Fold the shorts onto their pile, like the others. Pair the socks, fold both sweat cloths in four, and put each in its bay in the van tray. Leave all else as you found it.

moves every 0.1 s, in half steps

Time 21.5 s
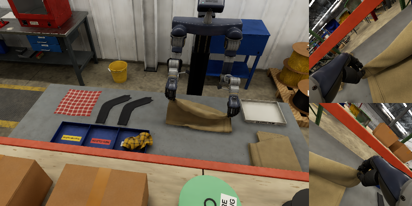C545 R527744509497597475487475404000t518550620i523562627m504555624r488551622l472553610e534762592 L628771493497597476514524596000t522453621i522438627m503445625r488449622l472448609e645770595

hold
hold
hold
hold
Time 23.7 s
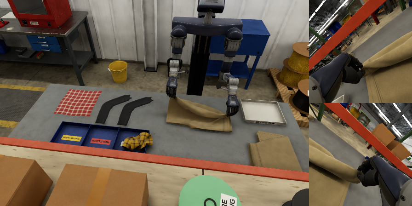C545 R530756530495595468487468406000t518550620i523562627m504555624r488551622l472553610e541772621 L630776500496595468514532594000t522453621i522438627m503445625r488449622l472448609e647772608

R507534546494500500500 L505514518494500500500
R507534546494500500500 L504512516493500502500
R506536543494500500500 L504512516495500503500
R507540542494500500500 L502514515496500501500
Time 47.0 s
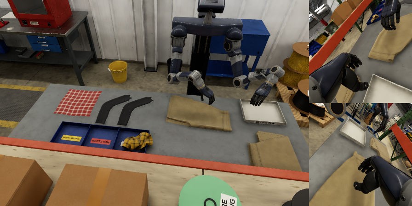C545 R592765525500600500593500464040t515519624i521574625m504574625r487575622l472577609e534758585 L672750506490599491574513566060t515491624i521416625m504416625r487416622l472413609e667755569

R498498501 L496500501
hold
R497498503
L497498503
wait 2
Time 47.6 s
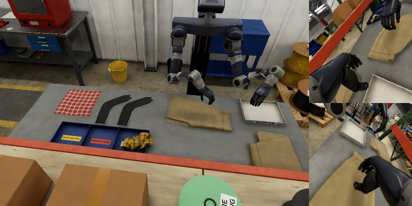C545 R592765525500600500593500463040t515519624i521574625m504574625r487575622l472577609e534758585 L671750506490599491574513566060t515491624i521416625m504416625r487416622l472413609e666755569

B503500500
B513500500
R498500499 B526500500
B537500500
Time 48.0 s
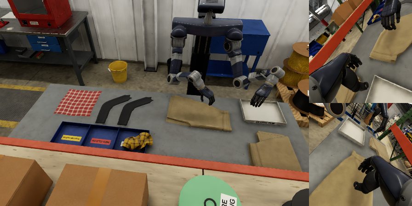C545 R591764521500600499593500463040t515519624i521574625m504574625r487575622l472577609e533758579 L671749502490599491574514566060t515491624i521416625m504416625r487416622l472413609e666755563

B542500500
B542500500
B537500500
B528500500
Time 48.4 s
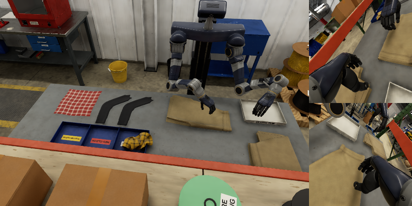C545 R588765500500600500593500463040t515519624i521574625m504574625r487575622l472577609e531758561 L668750481490599492574513566060t515491624i521416625m504416625r487416622l472413609e663755545

B514500500
hold
hold
hold
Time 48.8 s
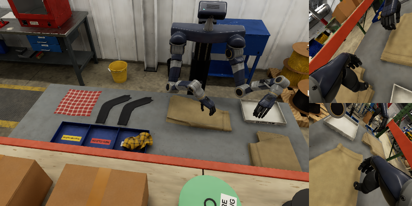C545 R588764499500600499593500464040t515519624i521574625m504574625r487575622l472577609e530758558 L667750479490599491574513566060t515491624i521416625m504416625r487416622l472413609e663755542

hold
hold
hold
hold
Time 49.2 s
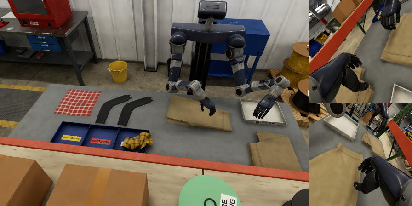C545 R588765498500600500593500463040t515519624i521574625m504574625r487575622l472577609e530758558 L667750478490599492574513566060t515491624i521416625m504416625r487416622l472413609e663755542

hold
hold
R501500502t500499500i500501500m500501500r500501500l500501500
R518502501500496500500
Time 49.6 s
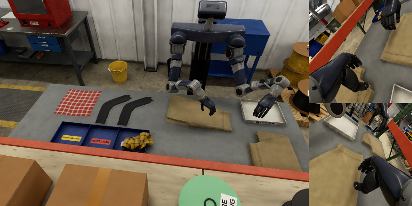C545 R588765498500600500593500463040t515519624i521574625m504574625r487575622l472577609e530758558 L667750479490599491574513566060t515491624i521416625m504416625r487416622l472413609e663755542

R539502501501492502500t500498500i500502500m500502500r500502500l500502500
R560504503501490502500m500502500
R572510504501488502500t500497500i499503500m500503500r500502500l500502500
R574516503499488504500m500502500r500502500l500502500
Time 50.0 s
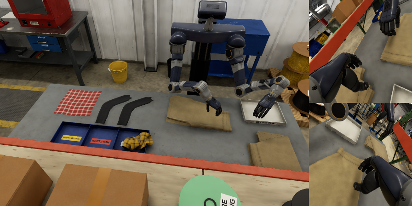C545 R598766498498600501595502469044t515517624i521576625m504577625r487577622l472579609e535755553 L667750479490599491574513566060t515491624i521416625m504416625r487416622l472413609e663755542

R570520502499488504500i500502500m500502500r500502500l500502500
R563522504501488502500
R559524505501490502500t500499500i500501500m500501500r500501500l500501500
R555528505499492502500r500501500l500501500
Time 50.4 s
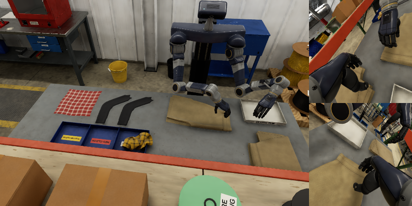C545 R615772498494600502598506479048t515515624i521578625m504579625r487579622l472581609e543752549 L667750479490599491574513566060t515491624i521416625m504416625r487416622l472413609e663755542

R551530504499494502500
R547534503499494502500
R541538503499494502500
R532544503
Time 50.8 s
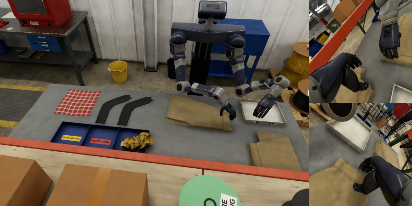C545 R626780499492600502598508484049t515515624i521579625m504579625r487580622l472582609e549750547 L667750479490599491574513566060t515491624i521416625m504416625r487416622l472413609e663755542

R524546503500498500500
R514538502500498500500
R508524502498498499500
R503512503
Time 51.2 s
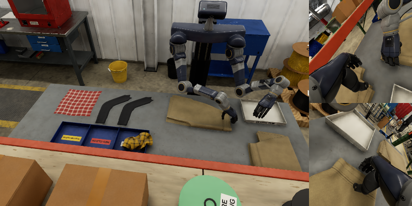C545 R630788499492600501599509486049t515515624i521579625m504579625r487580622l472582609e552750548 L667750479490599491574513566060t515491624i521416625m504416625r487416622l472413609e663755542

hold
hold
R498498501500500500500
hold
hold
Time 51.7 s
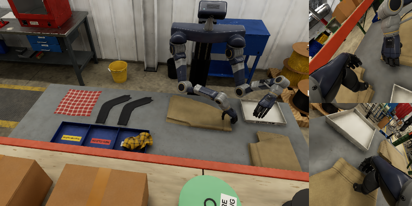C545 R631789499492600501599509486049t515515624i521579625m504579625r487580622l472582609e552750549 L667750479490599491574513566060t515491624i521416625m504416625r487416622l472413609e663755542

R499504502
R498510501
R497514503
R497514503
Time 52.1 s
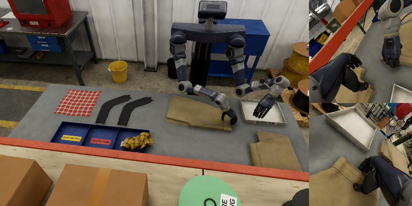C545 R631791499492600501599509486049t515515624i521579625m504579625r487580622l472582609e552750549 L667750479490599491574513566060t515491624i521416625m504416625r487416622l472413609e663755542

R497510503
R497510503i500501501
hold
Rt500499501i500502501
Rm500501501
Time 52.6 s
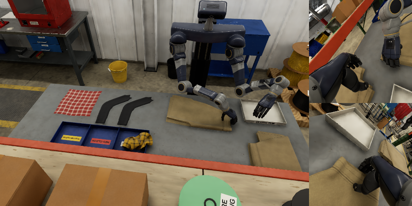C545 R631791499493600501599507486049t515514624i521577625m504579625r487580622l472582609e552751549 L667750479490599491574513566060t515491624i521416625m504416625r487416622l472413609e663755542

R495508503t500503500i500499500m500498500r500497500l500497500
R493508504t501509499i500496500r500493500l500493500
R491508504t501519497i500490499m500495499
R489508503t503532492i500482497m500491498r500495500l500495500
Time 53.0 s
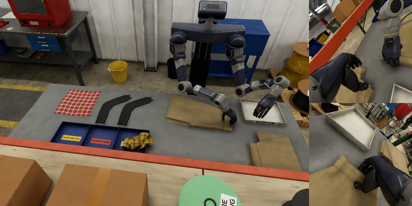C545 R630791498493600501599507486034t515525623i521573625m504575625r487573622l472575609e551751549 L667750479490599491574513566060t515491624i521416625m504416625r487416622l472413609e663755542

R488508505t504538485i499476494m500488497r500496500l500496500
R490504505t503531487i499481495m500488498r500494500l500494500
R490504505t502517493m500490498r500492500l500492500
R491506504t501510497m500494500r500493500l500493500
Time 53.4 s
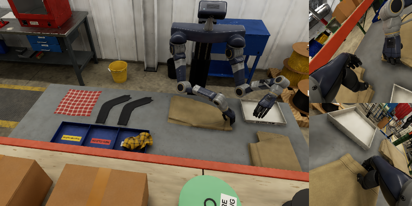C545 R629791499492600501599508486003t517546618i520562623m504564623r487566622l472568609e550752550 L667750479490599491574513566060t515491624i521416625m504416625r487416622l472413609e663755542

R489506503t501511496i500487497m501494499r500494500l501494500
R486508504t501510497r500495500l501496500
R486508504t501514494i500484496m500493499r500495500l500496500
R488508505t502518491i500482494m500492498l500497500
